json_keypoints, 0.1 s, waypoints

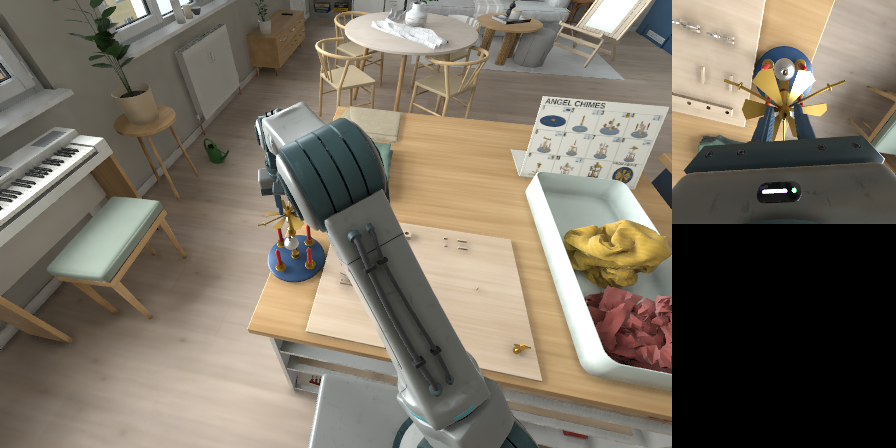R 528 383 224, 0 0 -100, -34 94 0, 28. Base. Head 10 48. Camera 1 164 783, 66 12 -74, 17 -99 0
{"arm": {"points": [528.3, 382.9, 344.3, 536.3, 360.4, 224.3, 520.2, 405.4, 224.3]}, "base": [0.0, 0.0, 0.000], "head": [0.173, 0.839]}

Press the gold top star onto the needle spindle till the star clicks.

{"arm": {"points": [529.4, 383.1, 359.3, 536.3, 360.4, 239.3, 520.2, 405.4, 239.3]}, "base": [0.0, 0.1, 0.000], "head": [0.170, 0.837]}
